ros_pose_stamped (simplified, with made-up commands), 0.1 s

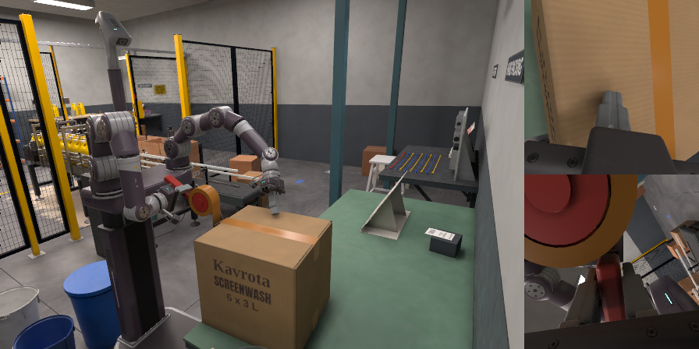R 324 -53 415, 3 100 -3, -44 -1 -90, 27. L 645 61 346, 36 -51 -78, -27 -86 44, 0. Base. Camera 1134 -875 806, -48 83 -29, 87 49 -3
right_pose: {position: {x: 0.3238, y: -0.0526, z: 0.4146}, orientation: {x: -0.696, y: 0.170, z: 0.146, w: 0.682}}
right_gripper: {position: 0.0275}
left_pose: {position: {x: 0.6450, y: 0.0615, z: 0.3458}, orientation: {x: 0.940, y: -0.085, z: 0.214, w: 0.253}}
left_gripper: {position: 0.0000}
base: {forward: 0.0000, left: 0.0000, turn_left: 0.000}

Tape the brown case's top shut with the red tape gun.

right_pose: {position: {x: 0.3278, y: -0.0529, z: 0.4149}, orientation: {x: -0.698, y: 0.160, z: 0.134, w: 0.685}}
right_gripper: {position: 0.0000}
left_pose: {position: {x: 0.6454, y: 0.0614, z: 0.3455}, orientation: {x: 0.940, y: -0.085, z: 0.214, w: 0.253}}
